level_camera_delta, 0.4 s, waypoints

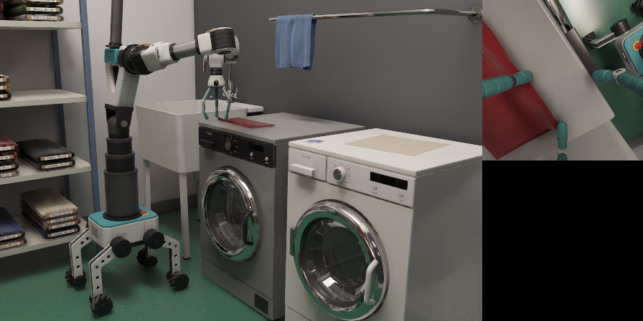R -120 359 2472, 0 100 0, -89 0 46, 92, tips 0 -52 200, 46 26 200, -45 26 200. Base. Camera 1242, 0 23 97, 100 0 0

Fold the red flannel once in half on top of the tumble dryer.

R514505509500500500499t500500500i500500500m500500500
